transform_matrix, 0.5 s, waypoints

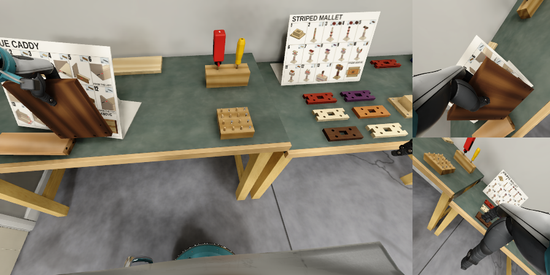R 271 -506 954, 0 0 -100, 100 0 0, 96, tips 15 -12 123, 21 106 124, 4 106 125. L 520 350 1025, 2 21 -98, -100 7 -1, 11, tips 15 -36 124, 20 -62 125, 4 -62 125. Base. Head -5 55. Camera 144 -6 1342, 57 -5 -82, -9 -100 0
right matrix: 0.000 1.000 0.001 0.271 1.000 0.000 -0.001 -0.506 -0.001 0.001 -1.000 0.954; gripper: 0.096; thumb: 0.015 -0.012 0.123; index: 0.021 0.106 0.124; middle: 0.004 0.106 0.125
left matrix: -0.063 -0.998 0.022 0.520 -0.975 0.066 0.210 0.350 -0.211 -0.009 -0.977 1.025; gripper: 0.011; thumb: 0.015 -0.036 0.124; index: 0.020 -0.062 0.125; middle: 0.004 -0.062 0.125
base: 0.000 0.000 0.000
head: -0.086 0.959

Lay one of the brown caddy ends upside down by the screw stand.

right matrix: 0.000 1.000 0.001 0.270 1.000 0.000 0.000 -0.506 0.000 0.001 -1.000 0.954
left matrix: -0.604 -0.776 0.179 0.526 -0.766 0.628 0.136 0.180 -0.218 -0.055 -0.974 1.023; gripper: 0.000; thumb: 0.021 -0.078 0.099; index: 0.019 -0.031 0.110; middle: 0.005 -0.043 0.116
head: -0.084 0.959
